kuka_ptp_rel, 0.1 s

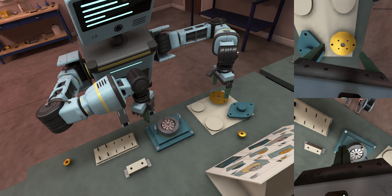R joints 124 16 -84 107 -83 96 -129, 415 -11 134, -1 0 -100, -64 77 0, 2. L joints 137 86 -107 123 92 -90 114, 384 421 78, 0 0 -100, -98 22 0, 110. Torso joints 385. Base. Camera 883 -105 676, -72 18 -67, 37 91 -16

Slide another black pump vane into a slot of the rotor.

R: PTP_REL {A1 -0.15, A2 -2.45, A3 0.00, A4 -2.41, A5 -0.53, A6 -0.10, A7 -3.53}
R: GRIP(0.0)
